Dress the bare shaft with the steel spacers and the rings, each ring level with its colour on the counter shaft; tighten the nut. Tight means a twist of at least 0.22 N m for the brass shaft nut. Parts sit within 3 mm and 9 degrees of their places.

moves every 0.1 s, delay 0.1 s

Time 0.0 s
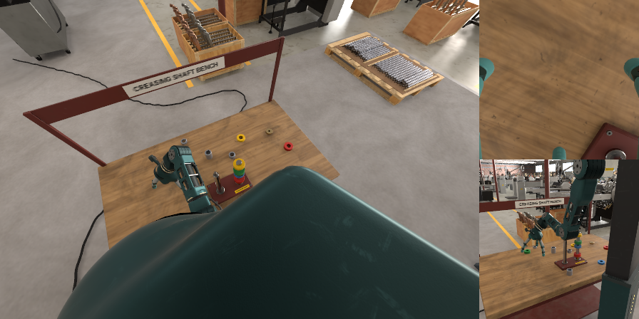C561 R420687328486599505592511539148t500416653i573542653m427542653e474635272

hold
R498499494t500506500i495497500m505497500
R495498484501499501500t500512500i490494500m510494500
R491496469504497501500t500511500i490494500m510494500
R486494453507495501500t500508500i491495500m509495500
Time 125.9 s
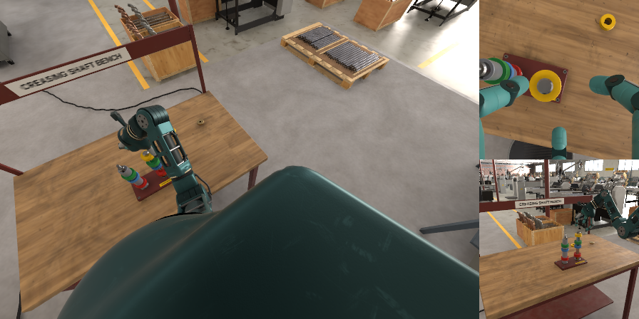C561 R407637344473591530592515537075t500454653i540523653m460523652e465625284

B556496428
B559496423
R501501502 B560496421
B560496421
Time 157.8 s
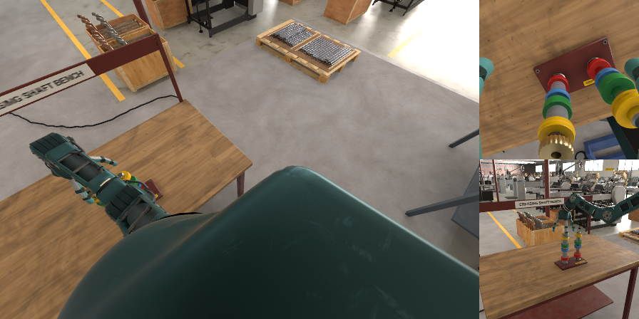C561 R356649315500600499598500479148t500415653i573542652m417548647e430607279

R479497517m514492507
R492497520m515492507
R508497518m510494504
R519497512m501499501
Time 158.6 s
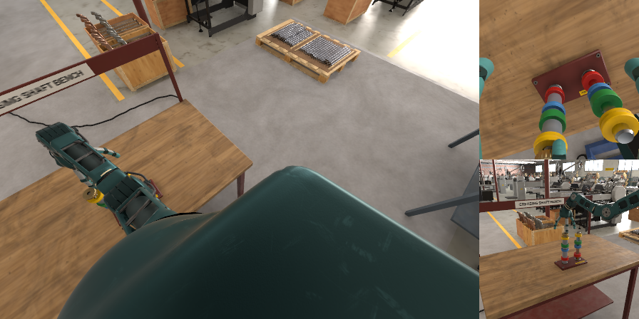C561 R361648323499600500597501478145t500415653i573542652m436537656e431603282

R507503481m486508494
R494501483m491505496
R481501489m501500500
R474500495m504497502
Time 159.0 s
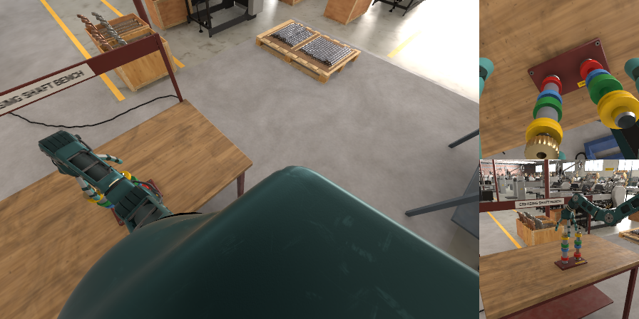C561 R362649317499600500598501478148t500415653i573542652m421546650e434610279

R470498503m509495504
R471497510m513493506
R480497517m515491508
R492497519m515491507
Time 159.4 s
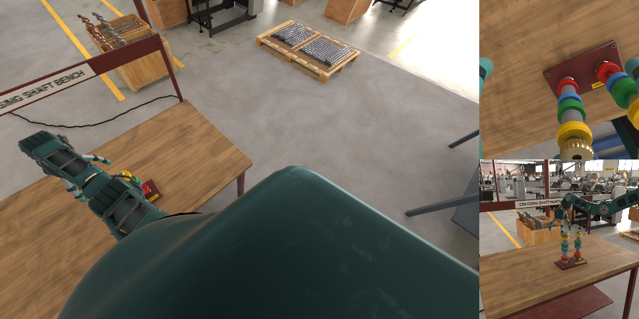C561 R351649318500600499598500478148t500415653i573542652m424544651e425596281

R507498518m511494505
R518498513m502499501
R526500505m496502499
R530501498m492505497
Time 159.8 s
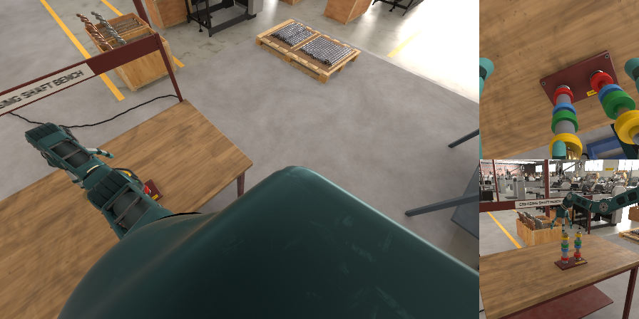C561 R355648323499600500597501478145t500415653i573542652m436537656e426597283

R527503490m488507495
R519503485m486508494
R506503482m487508494
R494502483m491505496
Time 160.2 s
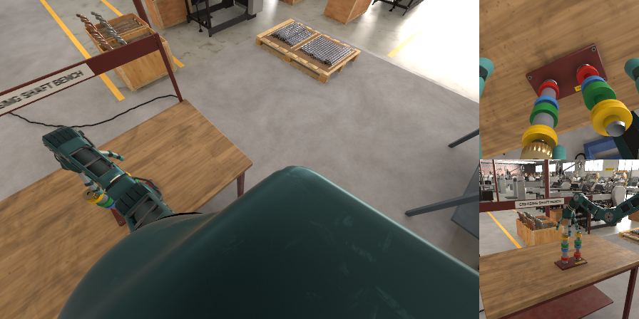C561 R364649320499600500598501478148t500416653i573542652m427542652e434609280

R482501489m501500500
R473500495m504498502
R469498502m508495504
R471497510m513493506
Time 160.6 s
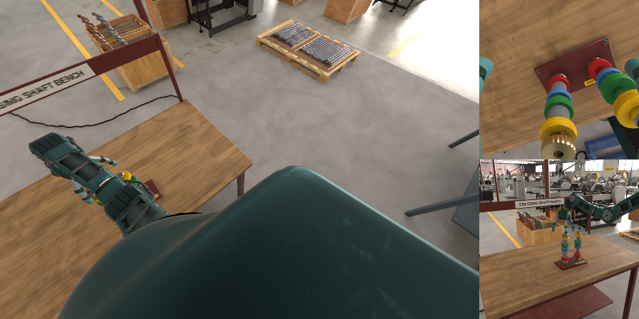C561 R356649315500600499598500479148t500415653i573542652m417548647e430607279

R480497517m515491507
R492497520m515491507
R508498517m510494504
R519498512m500500501
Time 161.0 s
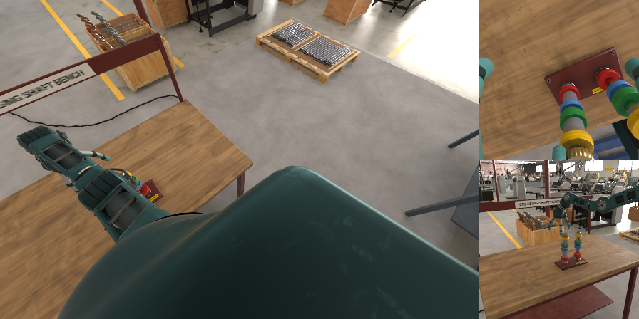C561 R351648321500600499598500478148t500415653i573542652m431540654e424594282

R526500505m495503499
R530502499m490505497
R527503490m488507495
R521503486m485509494
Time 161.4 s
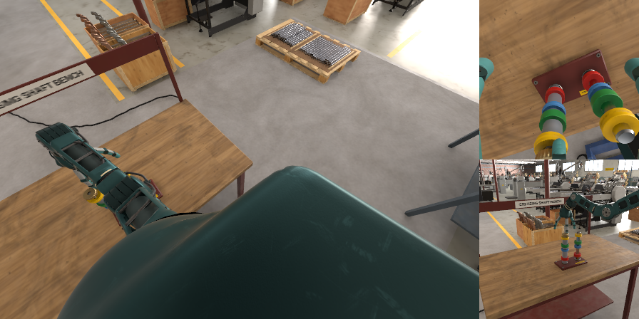C561 R362648323499600500597501478145t500416653i573542652m436537656e433607281

R511502489m485509493
R503501495m493504496
Rm501499500
Rm504498502
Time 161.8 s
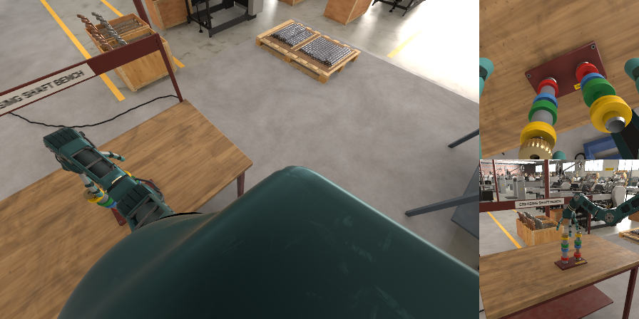C561 R365649320499600500598501478148t500415653i573542652m423545650e435610281

Rm504498502
hold
hold
R500499500
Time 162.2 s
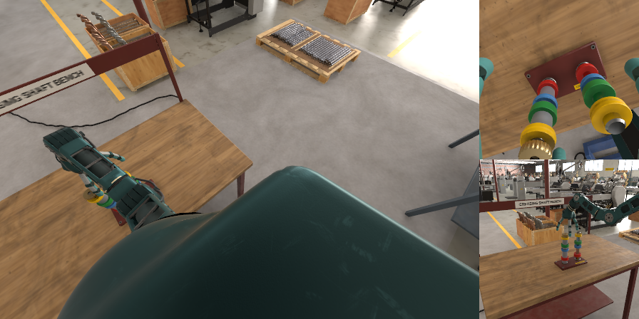C561 R365649320499600500598500478148t500415653i573542652m426542652e434610280

hold
hold
hold
R500500499
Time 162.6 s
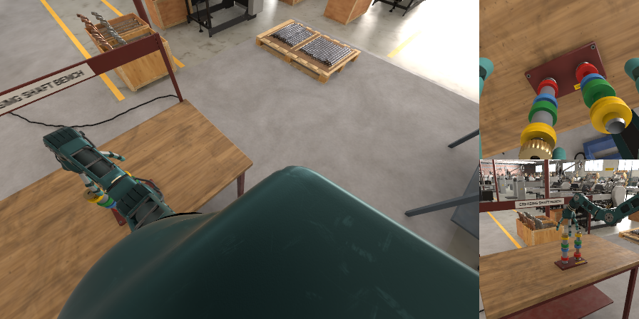C561 R365649320500600500598500478148t500415653i573542652m427542652e435610280

R497500493
R492501488
R483501489
R473500493
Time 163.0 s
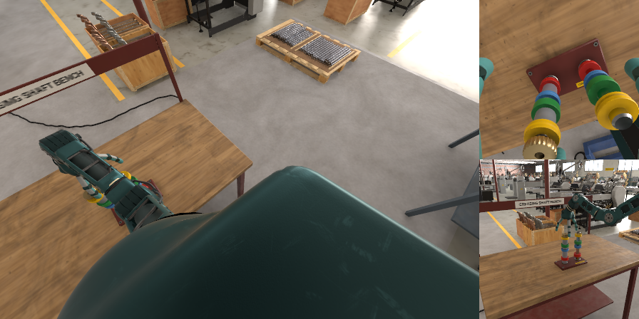C561 R363649317500600500598500479148t500415653i573542652m425543652e433610279

R467497500m505497502
R467497509m511494506
R477498517m514492507
R491498520m515491507
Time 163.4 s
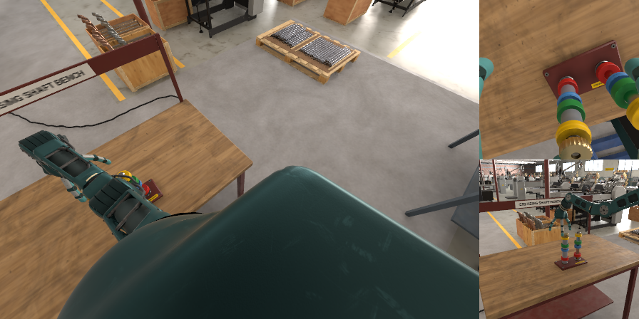C561 R351649318500600499598500478148t500415653i573542652m421546650e426600281

R507497518m510494504
R518497512m502499501
R526499505m496502499
R529502498m492505497
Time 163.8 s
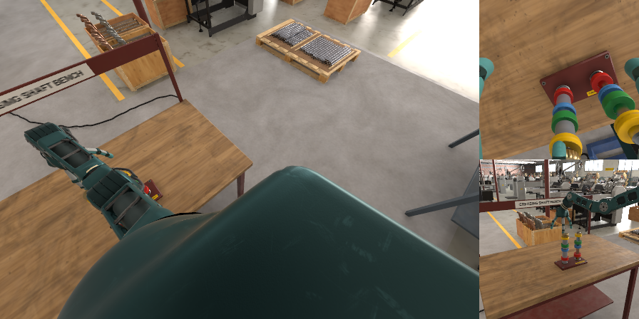C561 R354648323499600500597501478145t500415653i573542652m435537656e425596283

R527504491m489507496
R521504485m485509494
R508503482m485509493
R495502483m492505496
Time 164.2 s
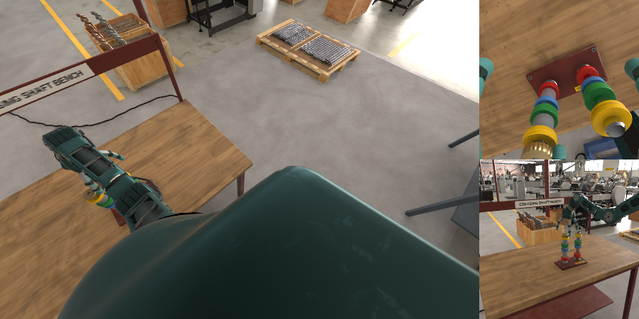C561 R364649320499600500598501478148t500416653i573542652m427542653e434609280

R483501488m501500500
R474501494m504498502
R470498502m508496504
R470497510m512493506
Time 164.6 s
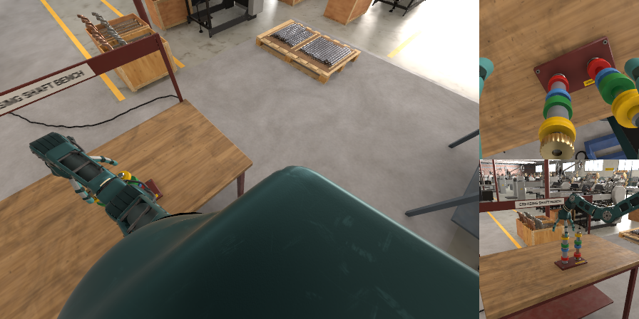C561 R357649316500600499598500479148t500415653i573542652m417548647e430607279

R478497516m515491508
R491497519m516491508
R506498518m511494505
R517498514m502499501
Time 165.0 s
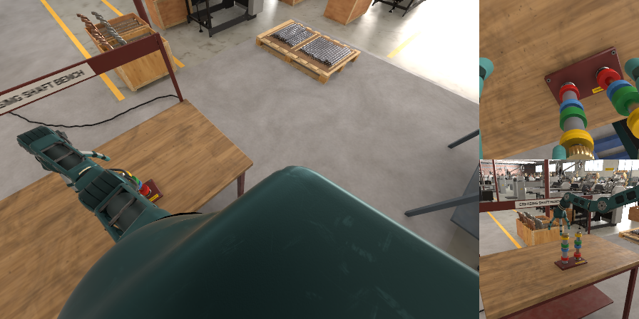C561 R351648321500600499598500478148t500415653i573542652m431540654e424594282

R526499506m496502498
R530501499m492504497
R527504491m489506495
R520504485m486508494
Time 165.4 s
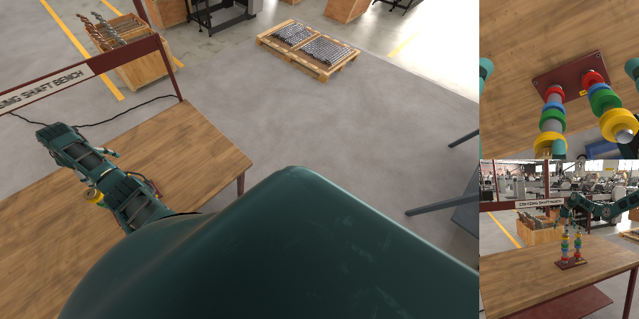C561 R361648324499600500598501478145t500415653i573542652m436537656e430603282

R508502482m487507494
R495502483
R482501488m500500501
R474500494m504498502
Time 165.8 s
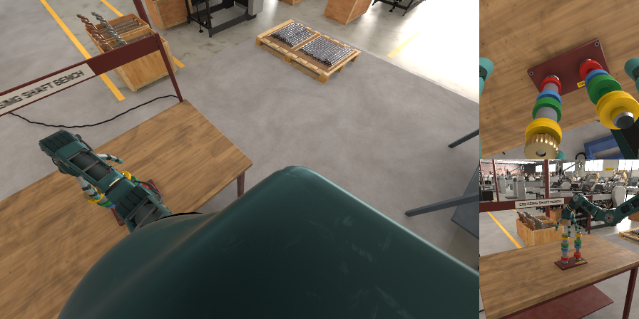C561 R363649317499600500598501478148t500415653i573542652m422545650e434610279

R470498502m508496504
R470497510m512493506
R479497516m515491508
R491497519m516491507
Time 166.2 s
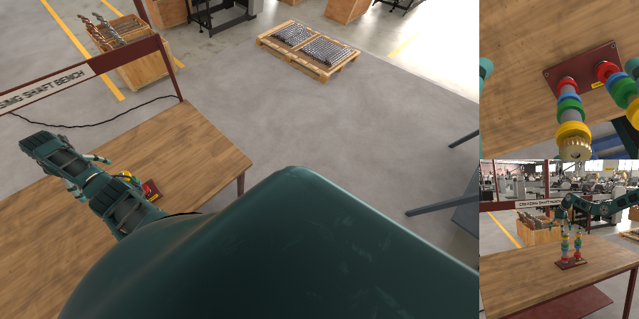C561 R351648318500600499598500478148t500415653i573542652m420546649e426600280

R506498518m512493504
R517498514m504497501
R526500506m496502499
R529501499m492504498
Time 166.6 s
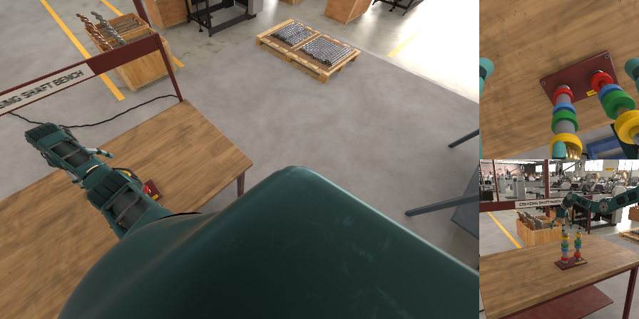C561 R356648324499600500598501478145t500415653i573542652m437537656e428600283

R526503491m489506496
R520504485m486508495
R508503482m486508494
R495502483
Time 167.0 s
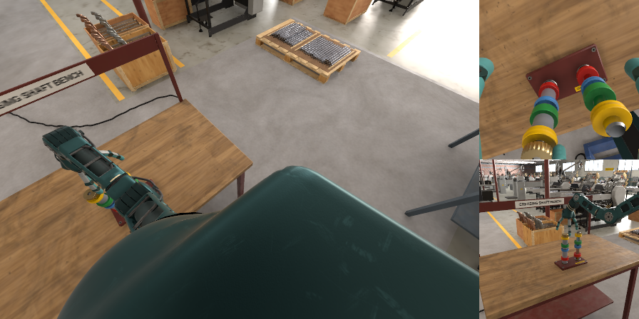C561 R364649320499600500598501478148t500416653i573542652m427542653e434609280

R483501488m500500499
R474500494m504498502
R470497502m507496504
R470496510m511493506
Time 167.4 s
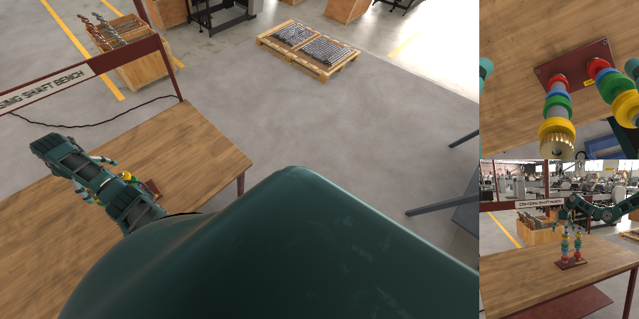C561 R357649316500600499598500479148t500415653i573542652m417548647e430607279

R479497516m515491508
R491498519m516491508
R506498518m512493505
R517498514m506497502
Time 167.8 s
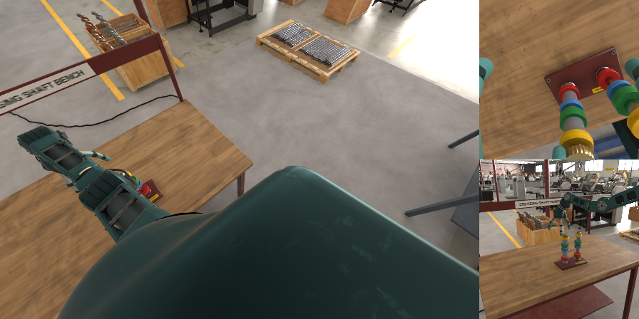C561 R351648321500600499597500478148t500415653i573542652m430540654e424594282

R526499506m497502499
R529501499m493504497
R526503491m489506496
R521504485m486508494
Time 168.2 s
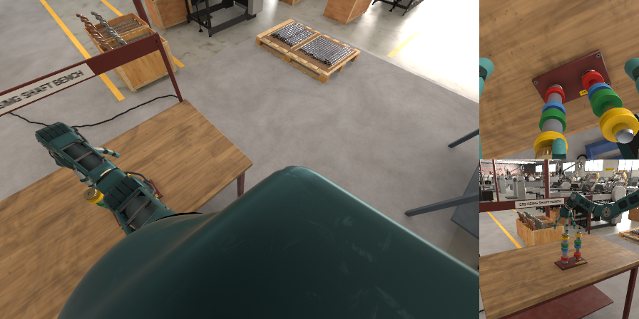C561 R361648323499600500598501478144t500415653i573542652m437536656e430603282

R508503483m486508494
R495502483m492505496
R482501488m499500500
R474500494m504498502
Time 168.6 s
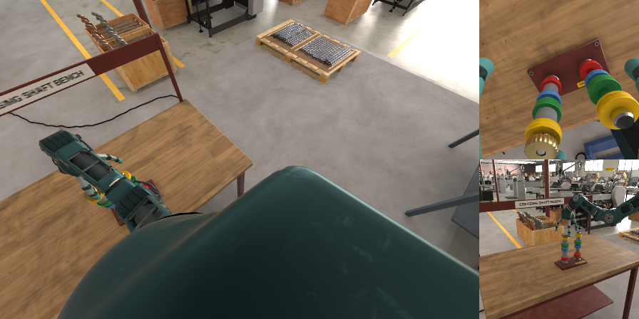C561 R363649317499600500598501478148t500415653i573542652m422545650e434610279

R470498502m507496504
R470497510m512493506
R478497516m515491507
R491497519m516491507
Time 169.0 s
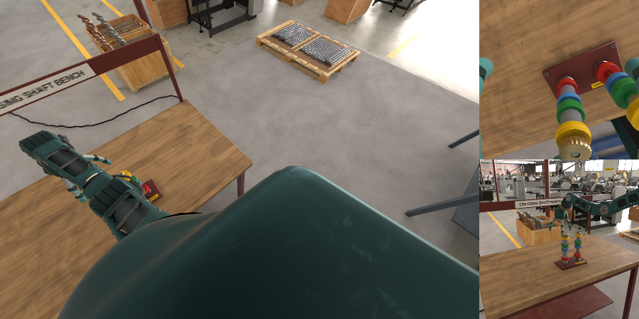C561 R351648318500600499598500478148t500415653i573542652m424544651e425596281

R506498518m511494504
R517498513m502499501
R526499506m496502499
R530501499m492505497
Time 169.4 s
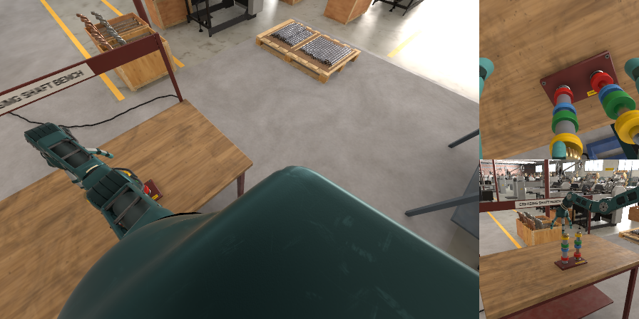C561 R354648323499600500597501478145t500415653i573542652m436537655e426596283

R527503491m489506496
R521504486m486508495
R511502489m487508495
Rm493504497
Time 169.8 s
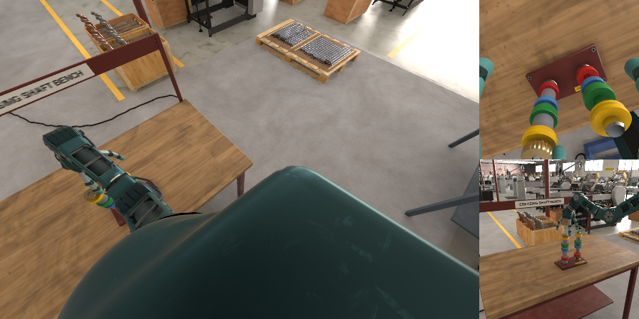C561 R365649321499600500598501478148t500416653i573542652m426542653e434609281

R499500499m501500500
Rm504498501
R499500500
R497500494m502499501
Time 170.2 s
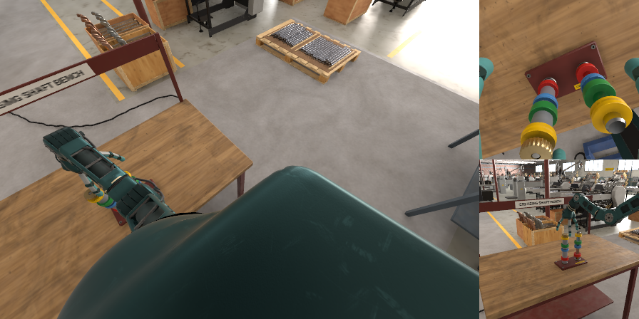C561 R365649320499600500598500478148t500415653i573542652m426543652e435610280

R492501488
R483501488
R474499493
R467497501m505497502
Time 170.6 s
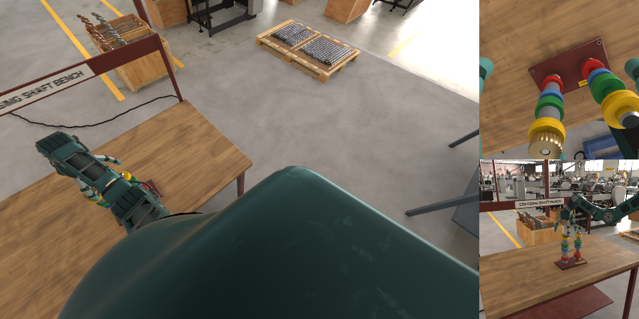C561 R358649316500600499598500479148t500415653i573542652m419547648e430607279

R468498510m510494505
R478498516m514492507
R492498519m515492507
R507497518m510494504
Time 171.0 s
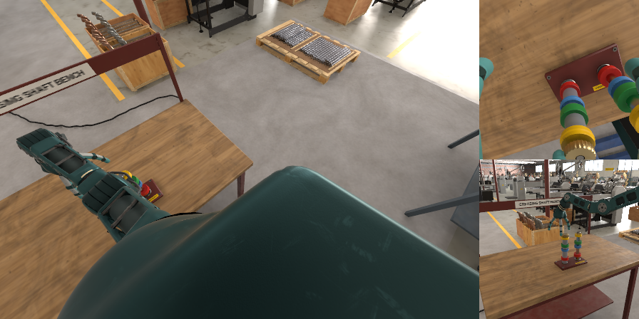C561 R351649319500600499598500478148t500415653i573542652m427542652e425596281

R518497513m502499501
R525500505m496502499
R529502498m492505497
R527503491m489507496
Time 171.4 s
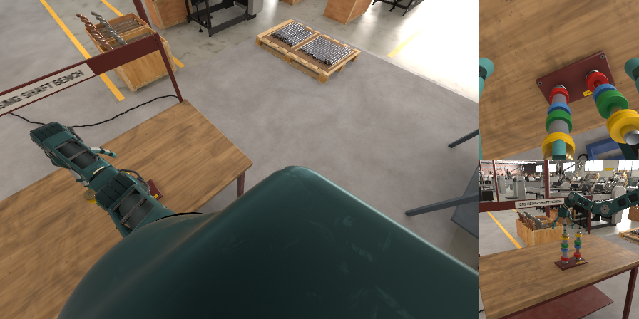C561 R357648324499600500597501478144t500415653i573542652m438536657e428600283

R521504485m485509494
R508503482m486508494
R495502483m491505495
R482501488m501500500
